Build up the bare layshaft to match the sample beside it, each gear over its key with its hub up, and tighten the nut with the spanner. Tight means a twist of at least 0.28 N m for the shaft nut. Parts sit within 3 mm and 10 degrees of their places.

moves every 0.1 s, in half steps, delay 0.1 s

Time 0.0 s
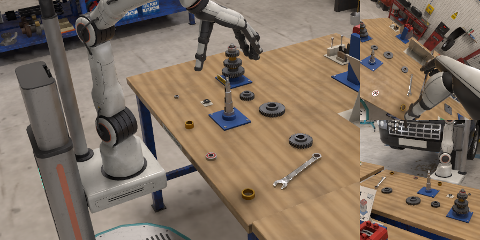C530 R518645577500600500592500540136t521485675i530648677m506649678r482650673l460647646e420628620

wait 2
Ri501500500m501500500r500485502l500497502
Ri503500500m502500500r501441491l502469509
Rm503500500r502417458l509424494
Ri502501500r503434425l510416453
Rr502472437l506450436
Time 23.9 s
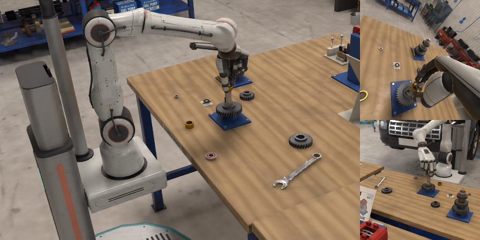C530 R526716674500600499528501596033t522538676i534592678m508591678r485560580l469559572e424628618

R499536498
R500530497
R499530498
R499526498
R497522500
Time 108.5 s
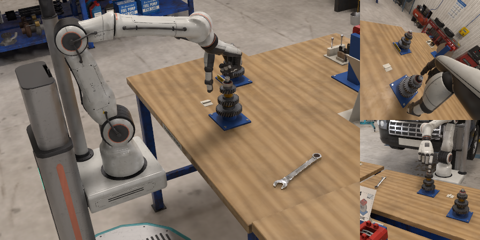C530 R519705666500600500566500575075t521500677i521632678m509562605r486557593l470555585e402630613

R490498485
R496500477
R503500470
R501500467
R489500470i500494501
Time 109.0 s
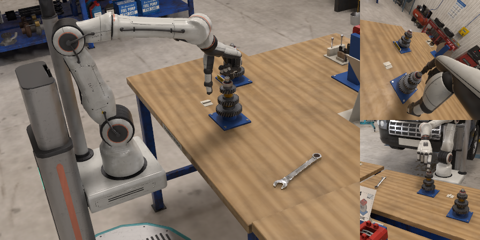C530 R519705660500600500566500575078t521500677i521637677m509562605r486557593l470555585e400631613

R476500479i500493501
R470500489i501492501
R467500505i502494501
R472500519
R485500529i502502500
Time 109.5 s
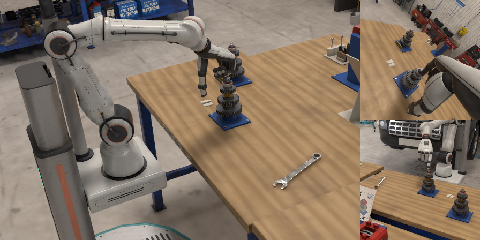C530 R512705658500600500567500574073t521500677i521628678m509562605r486557593l470555585e393633613

R499500530500498500500i500503500
R512500526i500505499
R523500520i499509499
R532500506i499509499
R533500492i498509499
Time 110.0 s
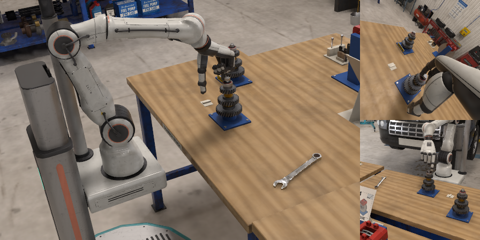C530 R514705665499600499566501576074t521500677i523629679m509562605r486557593l470555585e396632611

R527500479i497504499
R518498471
R504498468i498496500
R489500470i500496500
R477500477i501494501
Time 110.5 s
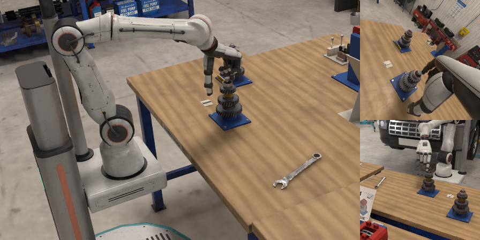C530 R518705659500600500566500575079t521500677i519639677m509562605r486557593l470555585e399631614

R470500489i502494501
R470500505i502495501
R472500519i503497501
R484500530
R499500533i502502500
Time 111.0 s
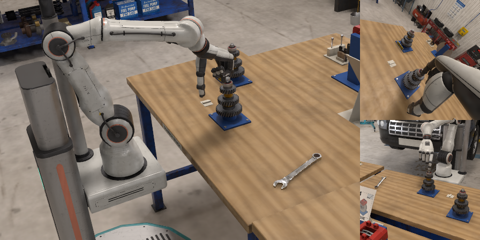C530 R511706659500600500566500575073t521500677i521628678m509562605r486557593l470555585e392633613

R514500528i501505500
R526500520i500507499
R531500508i499507499
R532498494i497507499
R525498480i497504499
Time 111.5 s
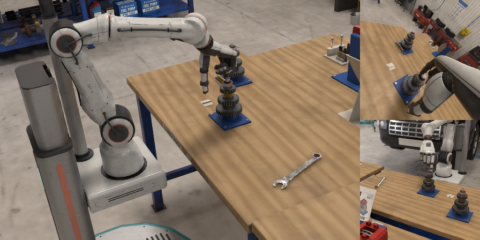C530 R516706665499600500565501576076t521500677i524634678m509562605r486557593l470555585e398631612

R519500470i497500499
R504500468i498497500
R491500471i499495501
R491500484i500495501
R496500495i501494501
